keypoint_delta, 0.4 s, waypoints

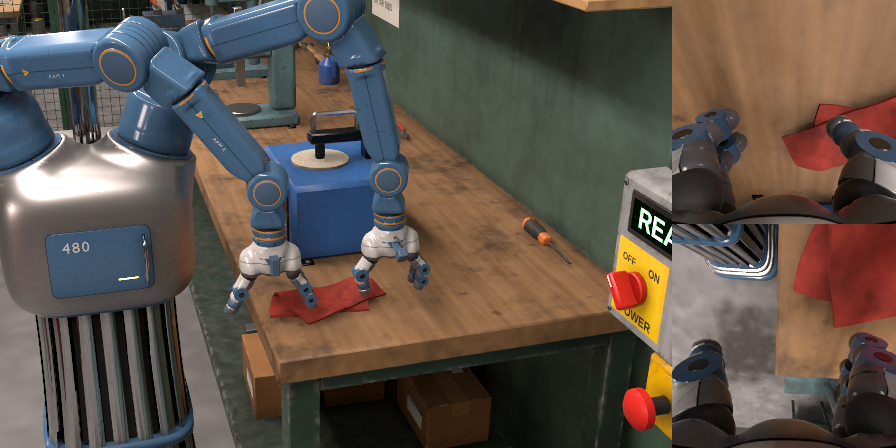R -117 763 1432, -1 100 0, 96 1 27, 115, tips 0 -72 116, 15 70 117, -15 70 117. L 103 776 1531, 3 100 1, -96 4 -27, 80, tips 0 52 116, 15 -51 117, -15 -50 118. Camera 1682, 0 40 92, 100 0 0

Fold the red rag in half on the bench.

R501513502500501501500499501 L500500500495500499504499501t500500500i500500500m500500500
